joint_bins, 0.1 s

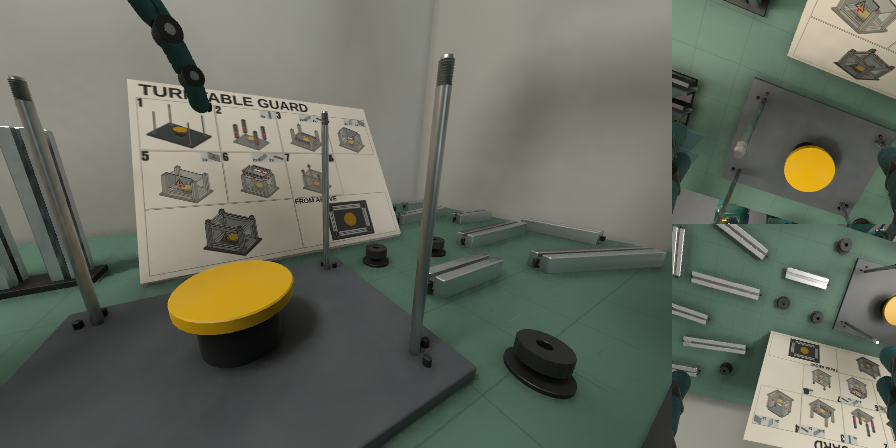R joints 43 145 -2 81 -38 115 95, 305 -433 430, 0 0 -100, 0 100 0, 126, tips 0 -75 146, 12 74 147, -12 74 147. L joints 127 30 -67 84 -74 101 -5, 434 -74 210, 0 0 -100, 0 -100 0, 126, tips 0 75 145, 12 -74 147, -12 -74 147. Torso joints 419. Base. Head -46 15. Camera 166 -67 148, 67 -69 -27, -72 -70 0

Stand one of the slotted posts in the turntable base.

127 128 128 127 128 128 128 255 128 128 128 128 128 128 128 128 128 131 129 129 123 129 130 131 255 128 128 128 128 128 128 128 128 128 128 128 128 128 128 128
